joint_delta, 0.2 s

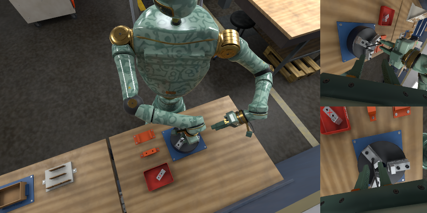R joints 75 -8 -95 74 105 -110 3, 400 85 145, 5 -13 -99, -90 -44 1, 22. L joints -5 56 1 123 118 -80 -119, 352 241 224, 20 -74 -64, 17 -62 77, 42. Torso joints 431. Base. Camera 649 -25 1029, -45 -4 -89, -6 100 -1

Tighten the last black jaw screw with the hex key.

R486496495484483513496500 B500500500
